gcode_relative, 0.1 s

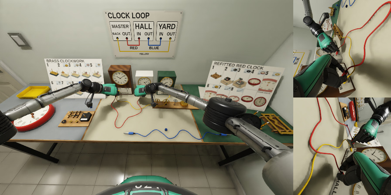R 646 48 871, 59 1 -81, -2 100 0, 3, tips 15 33 124, 16 58 125, 6 43 74, -10 40 66, -21 39 59. L 625 226 899, 60 -1 -80, 2 100 0, 2, tips 16 -34 124, 16 -58 125, 7 -45 64, -10 -43 57, -21 -41 52. Base. Head 0 42. Camera 103 0 1390, 71 0 -71, 0 -100 0

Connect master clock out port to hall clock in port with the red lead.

T1 G91 G1 X0.0 Y0.0 Z0.0 A0.0 B0.0 C0.0 S0.6
T1 M100 (thumb) 0.2 2.3 0.0
T1 M100 (index) 0.0 -1.5 0.1
T2 G91 G1 X0.0 Y0.0 Z0.0 A0.0 B0.0 C0.0 S0.0
